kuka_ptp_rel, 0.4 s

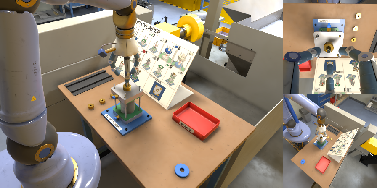R joints -3 5 7 107 0 68 -44, 432 65 216, 0 0 -100, 58 81 0, 46, tips 0 -31 147, 27 16 146, -27 16 146. Torso joints 514. Base. Camera 1 -407 646, 57 52 -64, 69 -72 3

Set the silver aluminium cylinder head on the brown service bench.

PTP_REL {A1 0.33, A2 1.81, A3 -0.34, A4 4.20, A5 -0.25, A6 -6.01, A7 -0.51}
GRIP(46.1)
